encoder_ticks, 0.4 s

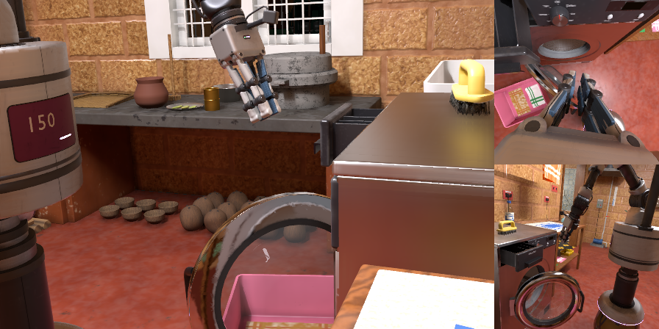R joints -42 44 116 106 -23 -50, 447 247 864, 41 -13 -90, -31 -95 0, 12. Torso joints 80. Camera 826 -724 1038, -38 89 -26, 92 38 -5
1570,2553,3364,3257,1790,1482,12,80

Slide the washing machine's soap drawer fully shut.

1430,2654,3223,3301,1735,1395,0,80
